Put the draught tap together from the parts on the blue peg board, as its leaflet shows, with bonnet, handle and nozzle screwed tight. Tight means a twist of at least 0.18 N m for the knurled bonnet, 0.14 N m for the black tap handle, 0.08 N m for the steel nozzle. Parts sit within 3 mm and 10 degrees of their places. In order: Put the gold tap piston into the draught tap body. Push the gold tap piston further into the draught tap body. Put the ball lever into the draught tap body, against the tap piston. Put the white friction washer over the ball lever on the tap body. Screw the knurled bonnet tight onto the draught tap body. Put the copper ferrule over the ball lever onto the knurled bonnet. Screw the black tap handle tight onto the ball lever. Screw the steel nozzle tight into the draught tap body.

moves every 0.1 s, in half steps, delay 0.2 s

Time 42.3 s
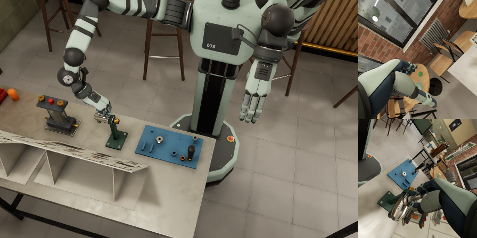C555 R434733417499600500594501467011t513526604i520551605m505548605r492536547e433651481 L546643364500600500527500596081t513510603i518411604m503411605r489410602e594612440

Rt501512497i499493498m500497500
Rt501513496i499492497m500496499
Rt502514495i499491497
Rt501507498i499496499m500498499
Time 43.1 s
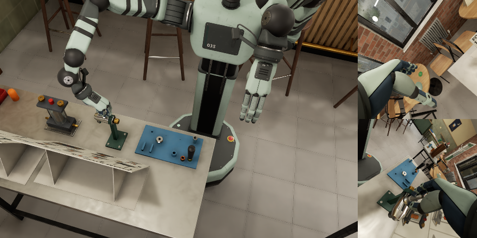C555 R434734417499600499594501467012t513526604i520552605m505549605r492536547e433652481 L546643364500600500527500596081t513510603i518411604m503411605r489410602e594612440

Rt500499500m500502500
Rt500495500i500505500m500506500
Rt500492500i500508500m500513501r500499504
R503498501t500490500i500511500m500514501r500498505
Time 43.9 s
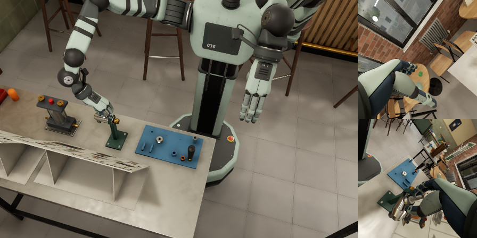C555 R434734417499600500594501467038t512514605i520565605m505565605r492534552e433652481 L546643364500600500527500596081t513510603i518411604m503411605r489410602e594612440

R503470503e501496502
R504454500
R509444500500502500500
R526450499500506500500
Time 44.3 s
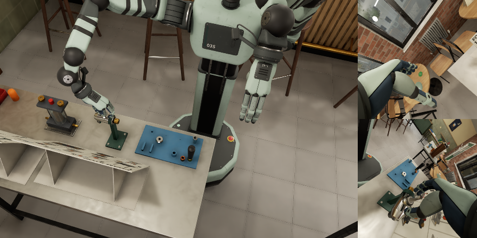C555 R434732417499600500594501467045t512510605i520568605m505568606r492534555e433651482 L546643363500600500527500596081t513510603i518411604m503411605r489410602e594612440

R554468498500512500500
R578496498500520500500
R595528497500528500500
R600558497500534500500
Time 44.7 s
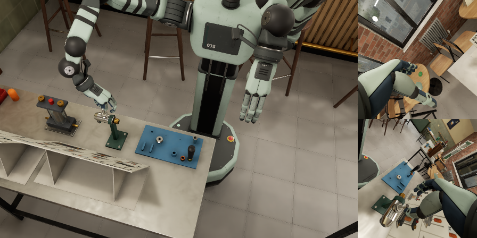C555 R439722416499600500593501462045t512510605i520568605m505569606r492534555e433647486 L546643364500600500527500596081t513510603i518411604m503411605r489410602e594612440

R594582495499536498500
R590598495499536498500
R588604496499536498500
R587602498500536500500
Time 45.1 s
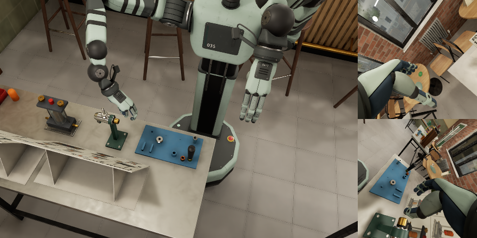C555 R459733415499600500581501442045t512510605i520568605m505569606r492534555e430654490 L546643364500600500527500596081t513510603i518411604m503411605r489410602e594612440

R586598501498534501500e509548432
R577590501497530499500
R561578499499526498500
R543560498500520500500
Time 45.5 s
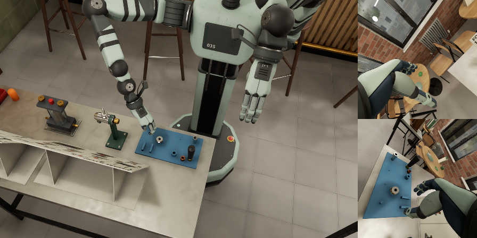C555 R477755414499600501563501423045t512510605i520568605m505569606r492534555e430662478 L546643363500600500527500596081t513510603i518411604m503411605r489410602e594612440

R529540500498512501500
R516522502497506499500
R507508501
hold
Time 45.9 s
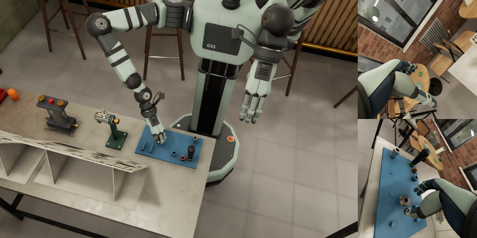C555 R487768414500600501551501414045t512510605i520568605m505569606r492534555e434671467 L546643363500600500527500596081t513510603i518411604m503411605r489410602e594612440

hold
hold
R501514502501500502500
R499530503
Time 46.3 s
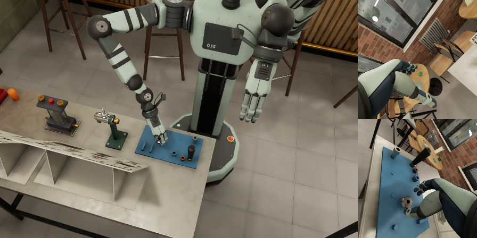C555 R487770414500600500550500414045t512510605i520568605m505569606r492534555e434672466 L546643364500600500527500596081t513510603i518411604m503411605r489410602e594612440

R499530503
R501522502
hold
R501502502
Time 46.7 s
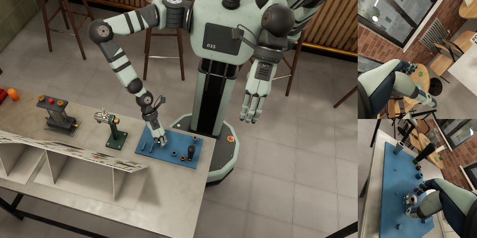C555 R487775414500600501550501414045t512510605i520568605m505569606r492534555e435675465 L546643363500600500527500596081t513510603i518411604m503411605r489410602e594612440

hold
hold
R503500501t500502500i500498500m500498500
R503502501t500505500i500495500m500495500
R501502502t500505500i500495500m500495500
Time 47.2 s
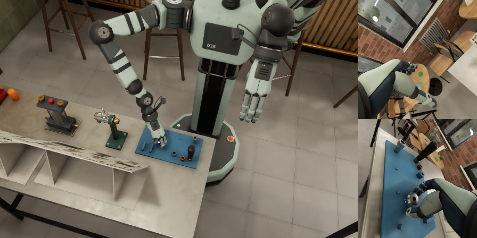C555 R487776414500600500550501414045t512510605i520568605m505569606r492534555e435676464 L546643364500600500527500596081t513510603i518411604m503411605r489410602e594612440

R501500502t500505500i500495500m500494500
Rt500505500i500495500m500494500
Rt500504500i500495500m500494500
Rt500505500i500498500m500494500
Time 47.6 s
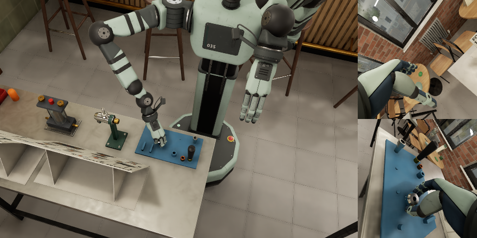C555 R487776414500600500550500414034t513516605i520562605m505562606r492534555e435676464 L546643364500600500527500596081t513510603i518411604m503411605r489410602e594612440

Rt500499500i500501500m500494500
Rt500505499i500497499m500498499
Rt501512497i499494499m500496498r500500498
R501496502t501518496i499492499m500495498
R498478501498496501500t501513497i499494499m500495498r500500497
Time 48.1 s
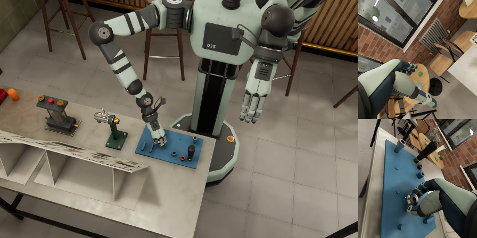C555 R487776414500600500550500414030t512517605i520560605m505558606r492534555e435676464 L546643364500600500527500596081t513510603i518411604m503411605r489410602e594612440

R492458501498490501500i499493499m500494498
R471436504500472500500t501513497r500500498e484454538
R450420505500454500500i499492498r500500498e481446555
R433408508501440502500t501514497m500493498r500500498e487440554
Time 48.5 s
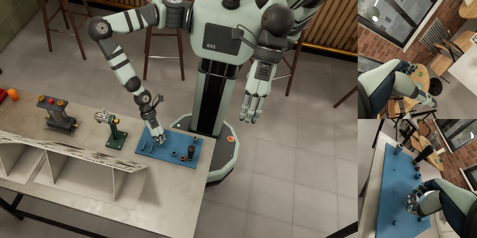C555 R485771414499600500555500417028t512519604i520560606m505558605r492534552e434673466 L546643363500600500527500596081t513510603i518411604m503411605r489410602e594612440

R426400511501432502500t501516496i499491498m500492497r500500498e494440546
R423394510502428499500t502517496i499491498r500500498
R423392508502428499500m500492497r500501498
R422392506501428502500
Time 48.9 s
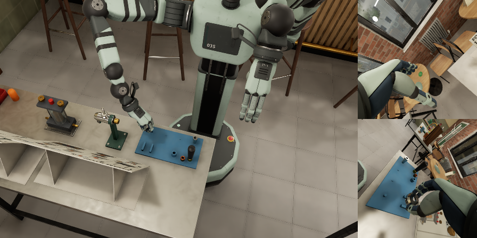C555 R470751415499600499586500449028t512519604i520560605m505558605r492534549e431661478 L546643364500600500527500596081t513510603i518411604m503411605r489410602e594612440

R419396505501426502500
R416408503503428501500
R413424502500432500500r500501499
R419452501500442500500
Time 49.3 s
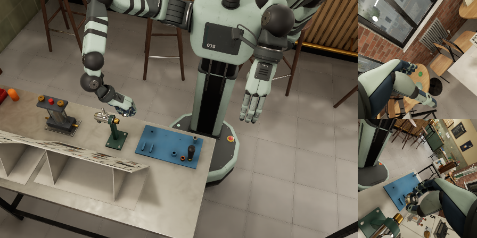C555 R453729417500600499600500501027t513519604i520560605m505558605r492535548e437646476 L546643364500600500527500596081t513510603i518411604m503411605r489410602e594612440

R428478501501452502500
R448494501501466502500
R470498502501480502500
R488500503e502510490
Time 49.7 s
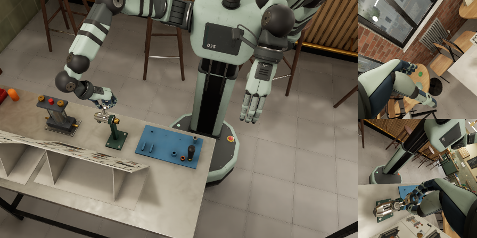C555 R436721417500600499592500539027t513519604i520560605m505558605r492536547e448641462 L546643363500600500527500596081t513510603i518411604m503411605r489410602e594612440

hold
hold
hold
hold
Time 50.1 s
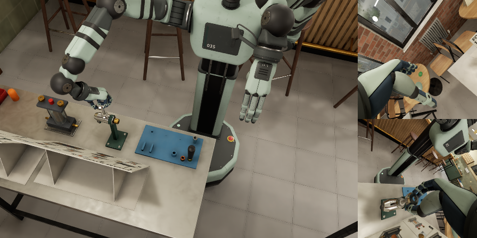C555 R433721417500600499590501544027t513519604i520560605m505558605r492536547e449642459 L546643364500600500527500596081t513510603i518411604m503411605r489410602e594612440

R503498501
hold
hold
hold
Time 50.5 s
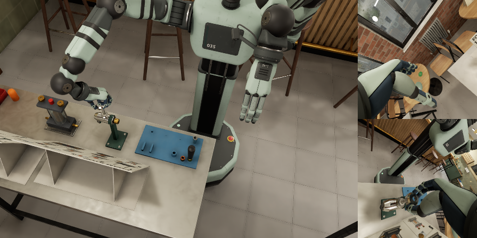C555 R433721417500600499590501544027t513519604i520560605m505558605r492536547e449642459 L546643363500600500527500596081t513510603i518411604m503411605r489410602e594612440

hold
R505504502505500502500
R507510501510500502500
R507508501
hold
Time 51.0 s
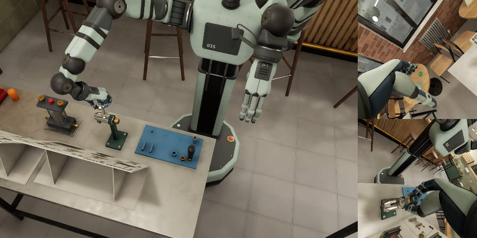C555 R433722417499600501590500544027t513519604i520560605m505558605r492536547e450643459 L546643364500600500527500596081t513510603i518411604m503411605r489410602e594612440

hold
hold
hold
R503498503501500502500
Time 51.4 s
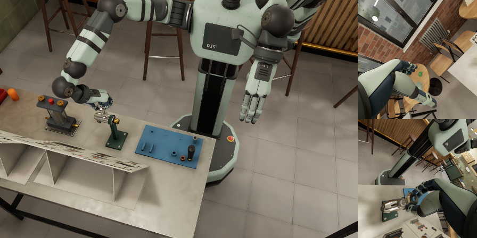C555 R434723417499600504590499544027t513519604i520560605m505558605r492536547e450644457 L546644363500600500527500596081t513510603i518411604m503411605r489410602e594612440

R504498500
hold
hold
hold
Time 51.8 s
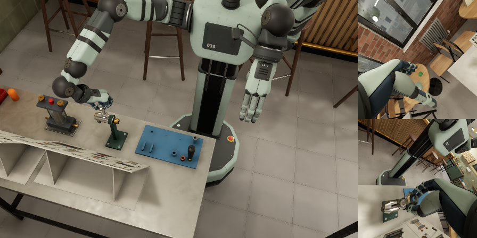C555 R434723417498600504590500544027t513519604i520560605m505558605r492536547e450644457 L546643364500600500527500596081t513510603i518411604m503411605r489410602e594612440

hold
R502496505
hold
R503498503
hold
